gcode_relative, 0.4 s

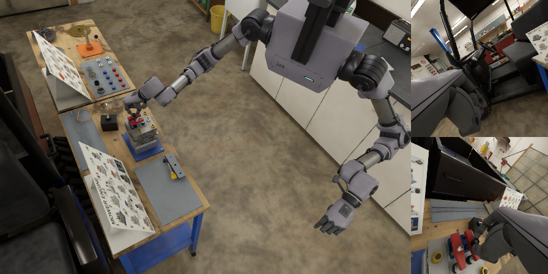R 414 -582 219, 0 0 -100, 31 -95 0, 2, tips 14 35 123, 21 58 125, 5 45 63, -12 43 56, -28 40 51. L 436 359 280, 32 -14 -94, -94 9 -34, 0, tips 21 -44 80, 20 -47 125, 5 -44 74, -11 -40 66, -27 -37 60. Base. Camera 1036 167 1256, -55 -30 -78, -57 81 9

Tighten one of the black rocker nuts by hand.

T1 G91 G1 X-1.0 Y0.6 Z-1.0 A0.1 B-0.2 C-6.9 S0.0
T1 M100 (thumb) 1.3 0.4 0.0
